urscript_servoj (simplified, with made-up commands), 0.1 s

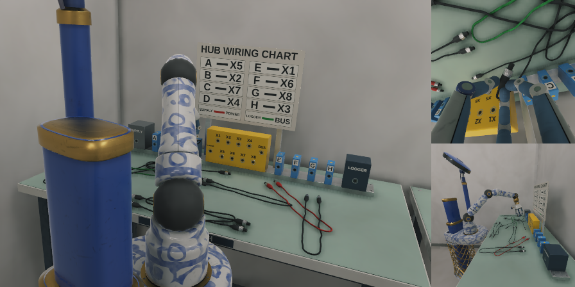R joints -41 40 -3 65 -10 66 -8, 561 346 130, 25 -5 -97, 63 76 13, 7, tips 0 -15 147, 7 9 144, -6 7 143. Torso joints 473. Base. Camera -481 -431 545, 80 51 -31, 55 -83 6
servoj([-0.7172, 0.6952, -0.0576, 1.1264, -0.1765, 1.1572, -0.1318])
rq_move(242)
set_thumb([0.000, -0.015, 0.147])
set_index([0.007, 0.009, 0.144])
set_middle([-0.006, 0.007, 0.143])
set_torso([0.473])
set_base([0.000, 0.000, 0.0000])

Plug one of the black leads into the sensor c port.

servoj([-0.7794, 0.7115, -0.1234, 1.1074, -0.1276, 1.1409, 0.2163])
rq_move(255)
set_thumb([0.000, 0.003, 0.138])
set_index([-0.006, -0.003, 0.134])
set_middle([0.005, -0.003, 0.135])
set_base([0.000, 0.000, -0.0001])
